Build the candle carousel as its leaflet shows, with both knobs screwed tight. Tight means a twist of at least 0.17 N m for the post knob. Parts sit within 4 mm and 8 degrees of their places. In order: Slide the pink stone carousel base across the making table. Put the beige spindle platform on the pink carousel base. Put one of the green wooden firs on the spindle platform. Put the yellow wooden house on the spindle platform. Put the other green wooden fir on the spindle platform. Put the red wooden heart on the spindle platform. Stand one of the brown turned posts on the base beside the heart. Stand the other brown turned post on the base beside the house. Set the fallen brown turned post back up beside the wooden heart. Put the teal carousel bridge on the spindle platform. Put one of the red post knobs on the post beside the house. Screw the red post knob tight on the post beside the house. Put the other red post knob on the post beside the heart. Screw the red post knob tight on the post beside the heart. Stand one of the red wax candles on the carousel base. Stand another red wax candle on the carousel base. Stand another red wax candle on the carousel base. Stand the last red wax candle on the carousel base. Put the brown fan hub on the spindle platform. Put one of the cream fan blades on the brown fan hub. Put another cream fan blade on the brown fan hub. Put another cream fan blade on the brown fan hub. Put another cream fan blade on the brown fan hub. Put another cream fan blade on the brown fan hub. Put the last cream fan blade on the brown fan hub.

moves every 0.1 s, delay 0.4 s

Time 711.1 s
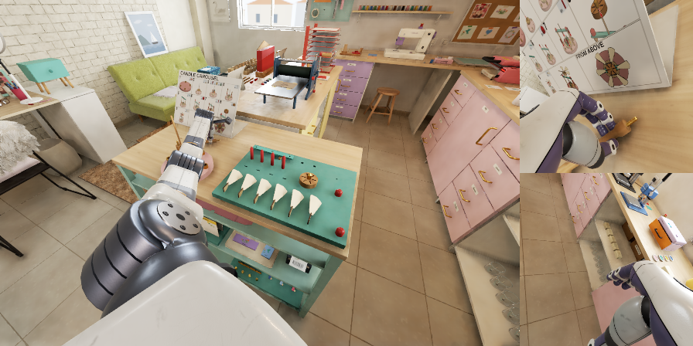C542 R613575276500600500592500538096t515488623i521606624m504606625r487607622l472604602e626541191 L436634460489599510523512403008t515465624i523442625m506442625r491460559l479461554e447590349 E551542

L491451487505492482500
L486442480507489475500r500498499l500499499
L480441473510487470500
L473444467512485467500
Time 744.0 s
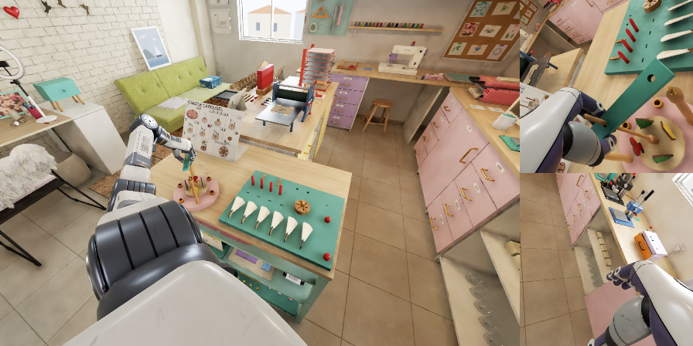C542 R613575276500600500592500538096t515488623i521606624m504606625r487607622l472604602e626541191 L419634414497600508406500466002t515460623i523444624m506443624r490457556l478458551e418596328 E551542

Lt500502500m500499500r500501503l500501502
Ll500501502
L500500499498499500500t500502501i501499501r500500502l500500502
L500501498497497499500r500500502
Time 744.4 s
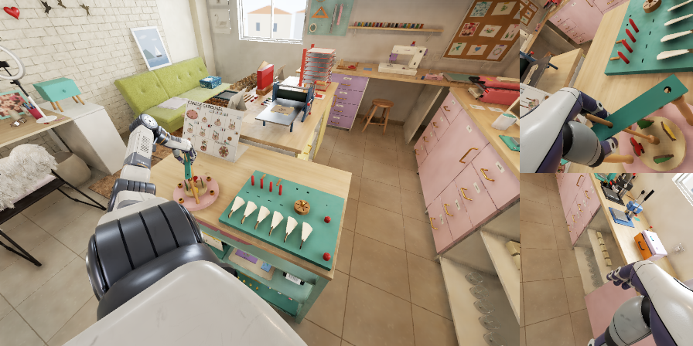C542 R613575276500600500592500538096t515488623i521606624m504606625r487607622l472604602e626541192 L419634414497600508406500466008t515464624i523441625m506440625r490459559l479459554e418596328 E551542

L499501497496496499500t500502501m500499501r500501503l501501503
L499502497495496499500r500500502
L499501498t500501500r500500502l500500502
hold
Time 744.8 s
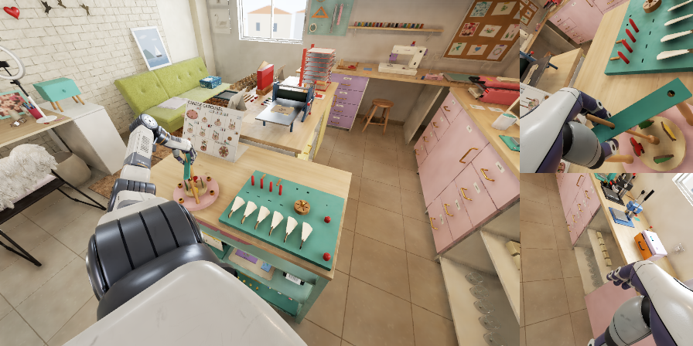C542 R613575276500600500592500538096t515488623i521606624m504606625r487607622l472604602e626541192 L419634414497600507406500465012t515466624i523439625m506439625r490459562l478460556e418596329 E551542

hold
hold
Lt500510500i500490500m500490500
Lt500516500i500484500m500484500
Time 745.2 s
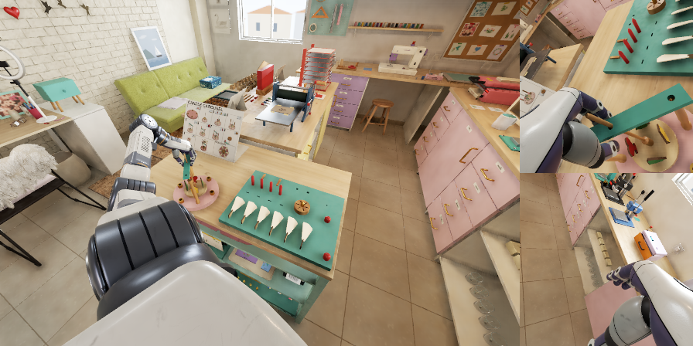C542 R613575276500600500592500538096t515488623i521606624m504606625r487607622l472604602e626541191 L419634412498600501408499461014t515468625i524439626m506438626r490460565l479461559e418596329 E551542

hold
Lt500507500
hold
hold
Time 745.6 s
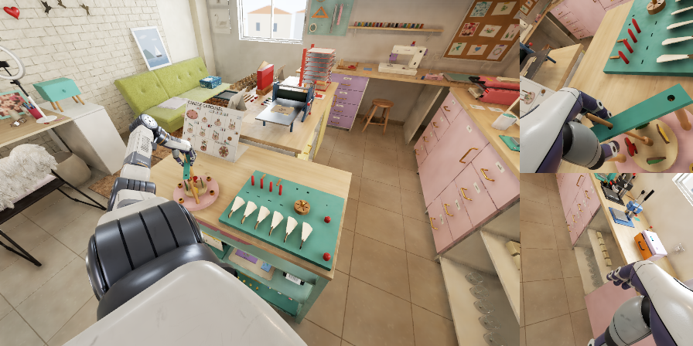C542 R613575276500600500592500538096t515488623i521606624m504606625r487607622l472604602e626541191 L419634412498600501408499461019t515470625i524436626m506436626r490460566l478461560e418596329 E551542

hold
hold
hold
hold
L500498501500502499500
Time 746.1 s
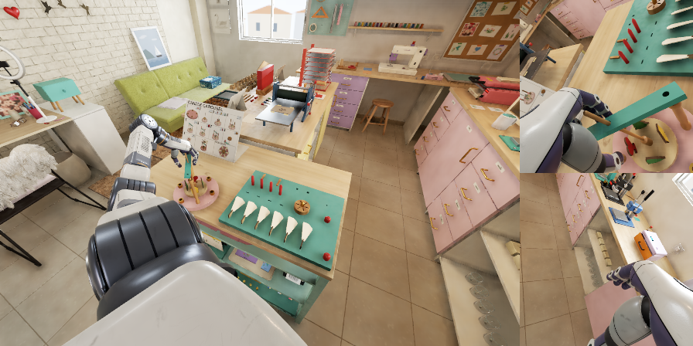C542 R613575276500600500592500538096t515488623i521606624m504606625r487607622l472604602e626541191 L419634412498600501408499461046t515484625i524423626m506422626r490460566l478461560e418596329 E551542

L501495502499506499500
L501492504499509500500
L501490505499510500500
L501491504499509500500
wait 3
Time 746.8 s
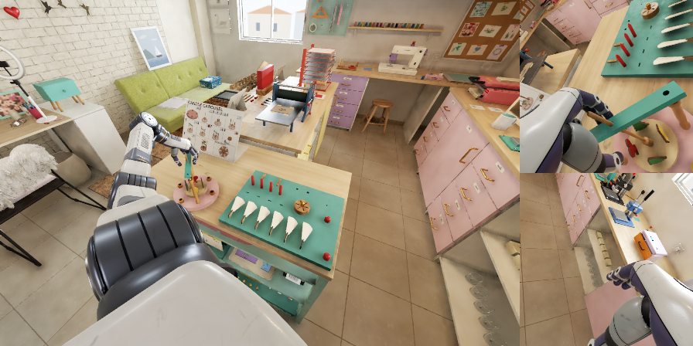C542 R613575276500600500592500538096t515488623i521606624m504606625r487607622l472604602e626541192 L419633413499600501405499467046t515484625i524423626m506422626r490460566l478461560e419592332 E551542

L501500501499500505500
L504500502497500511500
L505500503496500514500
L505501503497500513500
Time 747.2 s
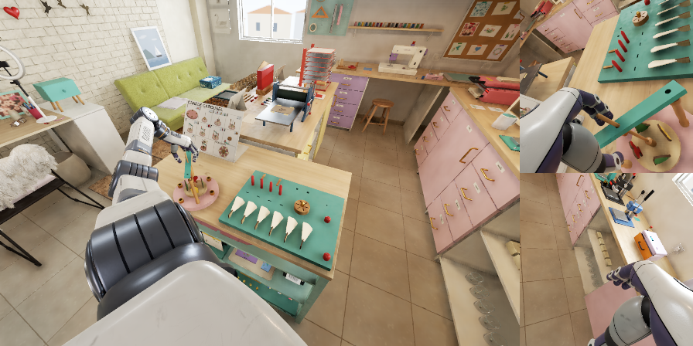C542 R613575276500600500592500538096t515488623i521606624m504606625r487607622l472604602e625541191 L419630414499600500403499475046t515484625i524423626m506422626r490460566l478461560e420587335 E551542

L503501502498500508500
hold
hold
L500500501t500493500i500506500m500507500
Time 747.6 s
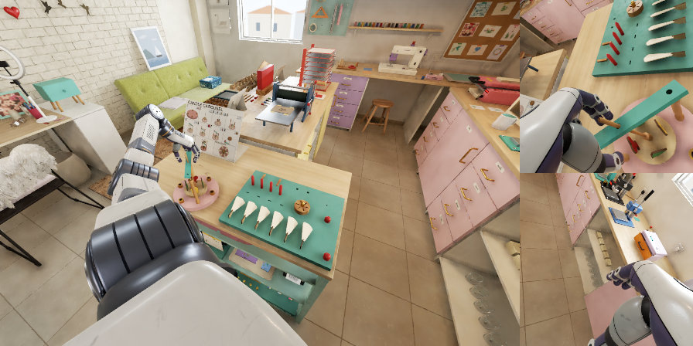C542 R613575276500600500592500538096t515488623i521606624m504606625r487607622l472604602e626541192 L420631414487599496404487475046t515484625i524423626m506422626r490460566l478461560e420587336 E551542

Lt500487500i500513500m500513500
L501500501t500487500i500513500m500513500
Lt500497499i499502499m500502499
Lt501492498i499504499m500504498r500500499l501500499
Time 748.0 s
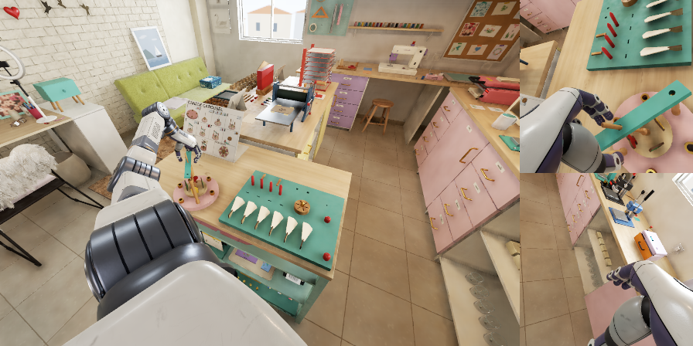C542 R613575276500600500592500538096t515488623i521606624m504606625r487607622l472604602e626541192 L421631415480598495405479476046t515484625i524423626m506422626r490460566l478461560e420586337 E551542

Lt501486496i499506498m500507497r500500497l501500497
Lt501484496i499508498m500508498
Lt501486496r500500497l500500497
Li499507498r500500497
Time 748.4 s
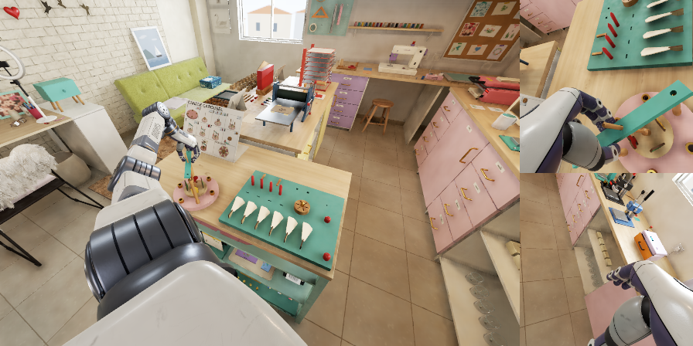C542 R613575276500600500592500538096t515488623i521606624m504606625r487607622l472604602e625541191 L421631415480598495405480476023t515472625i524434626m506434626r490460566l478461560e420586337 E551542

Ll500500498
Lm499507497r500500497l501499498
L499499500501499498500
L498498499503498493500r499499497l500499498
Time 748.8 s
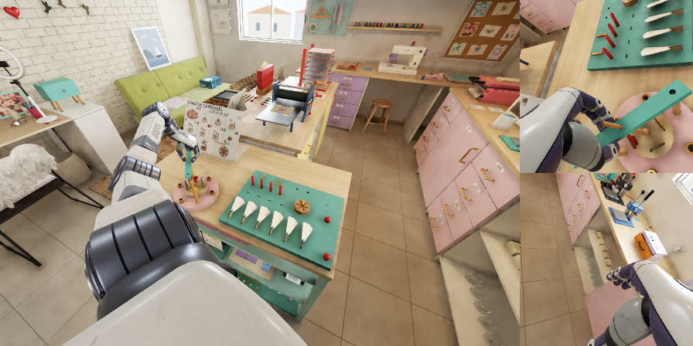C542 R613575276500600500592500538096t515488623i521606624m504606625r487607622l472604602e626541191 L421631415480598495405480476019t515470624i523435625m507435625r491460563l479461557e421586337 E551542

L497498497505496488500
L495498496506495486500
L494498497505495487500r500499499l500499498
L495498497505496489500
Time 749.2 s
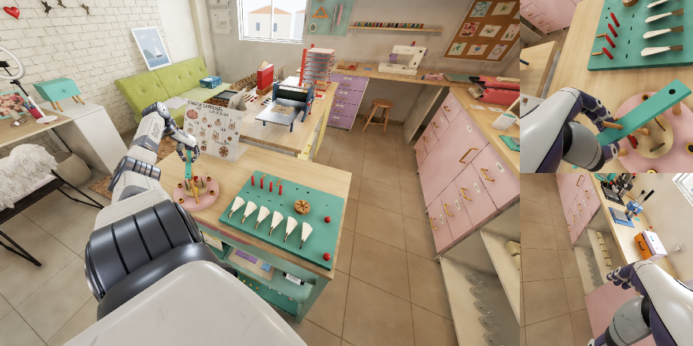C542 R613575276500600500592500538096t515488623i521606624m504606625r487607622l472604602e626541191 L421631415481598495405480475019t515470624i523435625m506436625r491460559l479460554e420586337 E551542

L498499498503497492500
Lr500499499
L500500500
hold
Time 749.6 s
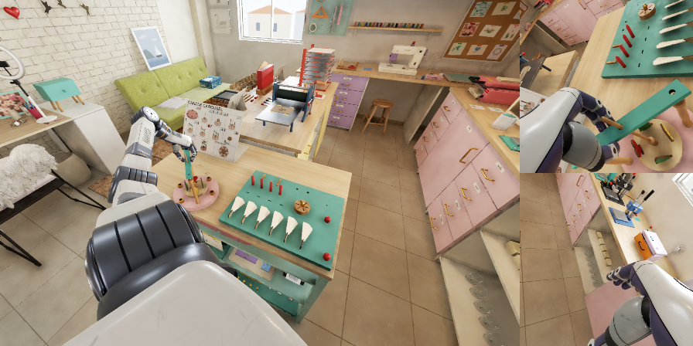C542 R613575276500600500592500538096t515488623i521606624m504606625r487607622l472604602e626541192 L420630414499600502405499469019t515470624i523435625m506436625r490459557l478459552e419590333 E551542

hold
L500502500
L500503499499501501500
hold
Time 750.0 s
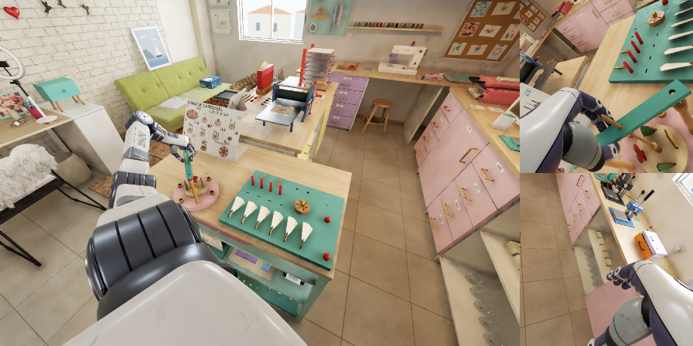C542 R613575276500600500592500538096t515488623i521606624m504606625r487607622l472604602e626541191 L419630414506600505406507466019t515470624i523435625m506436625r490458556l478458551e419592332 E551542

hold
hold
hold
hold
hold
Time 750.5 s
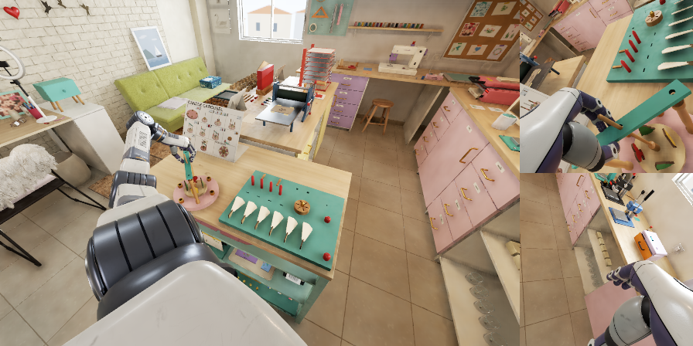C542 R613575276500600500592500538096t515488623i521606624m504606625r487607622l472604602e626541191 L419630414505600504406506467019t515470624i523435625m506436625r490458556l478458551e419592332 E551542

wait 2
L500501500
L500502500
L500503500
L500504500
L500506500
L500506500
L500506500
L500506500
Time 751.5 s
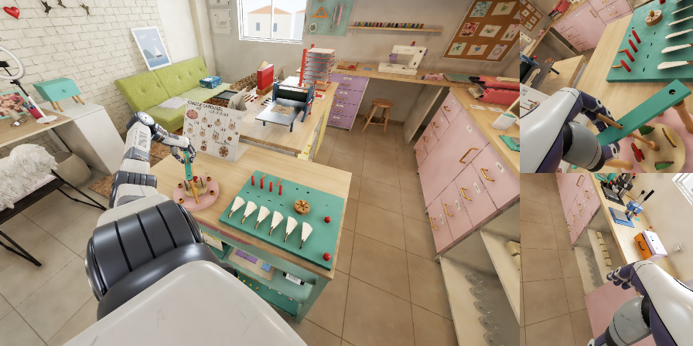C542 R613575276500600500592500538096t515488623i521606624m504606625r487607622l472604602e626541191 L419631414505600504406506467019t515470624i523435625m506436625r490458556l478458551e419592332 E551542

L500506500
L500505500
hold
hold
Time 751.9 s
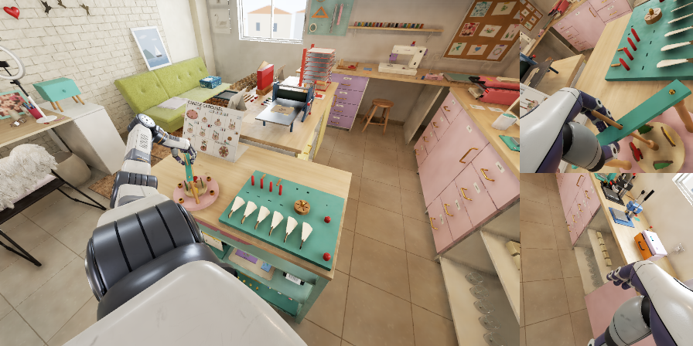C542 R613575276500600500592500538096t515488623i521606624m504606625r487607622l472604602e626541191 L419634414505600504406506467019t515470624i523435625m506436625r490458556l478458551e419593332 E551542

L500500500
hold
hold
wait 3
L500501500t500493498i500504499m500503499
